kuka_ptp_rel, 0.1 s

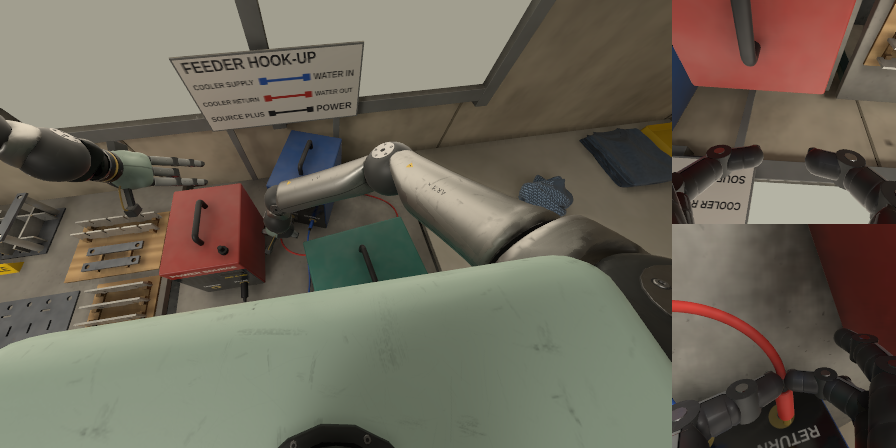R joints 67 -9 -115 66 -48 -27 97, 491 141 74, 28 14 -95, 38 89 25, 0, tips 0 -10 128, 23 50 152, 0 8 132, -23 51 152. L joints 93 78 -92 124 -69 -19 42, 532 372 388, 50 0 -87, 0 100 0, 30, tips 0 25 129, 23 -103 129, 0 -23 130, -23 -102 129. Torso joints 940. Base. Camera 117 -6 846, 44 -7 -90, -15 -99 0

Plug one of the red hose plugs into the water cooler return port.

R: PTP_REL {A1 -0.71, A2 -0.28, A3 -0.43, A4 -1.17, A5 0.82, A6 0.21, A7 -0.71}
L: GRIP(29.8)
